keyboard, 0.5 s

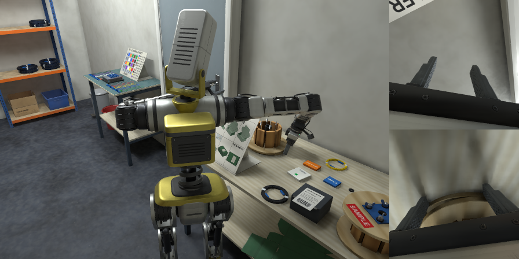R 507 804 1318, -16 98 13, -56 1 -83, 100. L 111 450 1365, 79 0 61, -50 -57 65, 62. Base. Camera 1620, -1 46 89, 100 2 0

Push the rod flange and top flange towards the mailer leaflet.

R> a16 r1 w5 q1 x1
